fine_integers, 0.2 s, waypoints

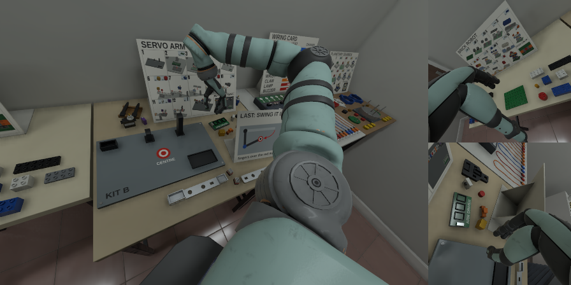R 436 -427 936, 6 22 -97, -78 -59 -18, 25, tips 14 28 103, 17 64 109, 4 69 105. L 492 252 1102, 0 0 -100, -100 0 0, 81, tips 13 10 103, 18 -89 104, 3 -90 105. Base. Head -49 41. Camera 174 -64 1262, 32 -57 -75, -73 -65 19
43584,-42693,93588,-26177,12782,617,2544,1387,2829,10251,1715,6399,10872,350,6867,10453,49232,25202,110155,22214,-22196,-11,8060,1269,1033,10331,1783,-8904,10426,346,-8954,10525,0,0,0,-8568,7096

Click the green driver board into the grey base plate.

43432,-45403,91259,-25035,16671,708,6673,1272,18,10419,1807,8055,10521,350,7903,10504,49230,25207,110152,22217,-22199,-18,8060,1269,1033,10331,1783,-8904,10426,346,-8953,10525,1,0,0,-8565,7095
